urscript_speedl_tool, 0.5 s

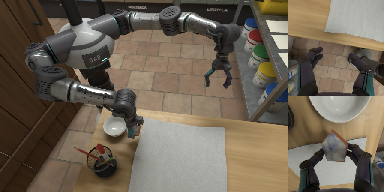R -66 593 293, 8 100 -2, 29 0 96, 36, tips 0 -25 96, 8 23 97, -8 20 96. L 232 497 416, -4 90 -42, -100 0 8, 50, tips 0 31 96, 8 -30 97, -8 -30 97. Camera 660, -4 80 60, 100 6 0

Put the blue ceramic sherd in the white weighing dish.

speedl(in_tool([0.147, 0.024, -0.026, 0.00, 0.00, 0.00]), a=5) # right
rq_move(191) # right
set_thumb([0.000, 0.000, 0.000]) # right
set_index([0.000, 0.000, 0.000]) # right
set_middle([0.000, 0.000, 0.000]) # right
speedl(in_tool([0.000, 0.000, 0.000, 0.00, 0.00, 0.00]), a=5) # left
rq_move(102) # left
set_thumb([0.000, 0.000, 0.000]) # left
set_index([0.000, 0.000, 0.000]) # left
set_middle([0.000, 0.000, 0.000]) # left
